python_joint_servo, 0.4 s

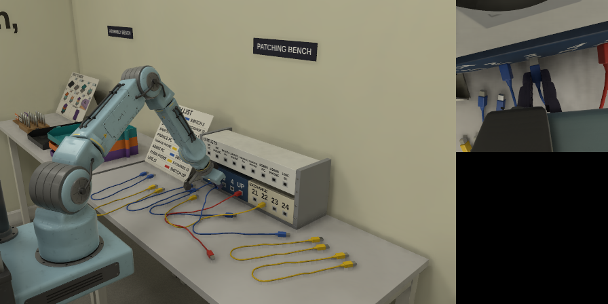R joints -26 56 -14 97 13 -5 11, 683 156 797, 56 -1 -83, -1 -100 0, 14. Torso joints 512. Base. Camera -250 -969 1446, 62 71 -33, 75 -66 0
arm.servo_j([-0.457, 0.976, -0.239, 1.697, 0.233, -0.088, 0.200])
arm.gripper.move(0.014)
torso.move(0.512)
base.move(0.000, 0.000, 0.000)

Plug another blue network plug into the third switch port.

arm.servo_j([-0.442, 1.002, -0.236, 1.627, 0.214, -0.039, 0.181])
arm.gripper.move(0.008)
